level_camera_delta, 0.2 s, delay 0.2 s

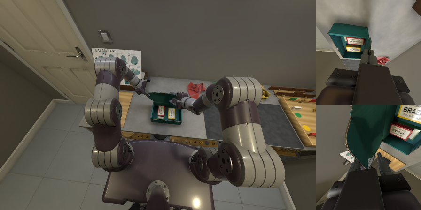R 99 604 442, -48 55 69, -7 76 -65, 51. L -78 679 526, 46 89 5, 10 -10 99, 6. Base. Head 6 58. Camera 862, 0 85 53, 100 0 0

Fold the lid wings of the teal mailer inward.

R499535487498500500499 L501500501500500500494 B500500500
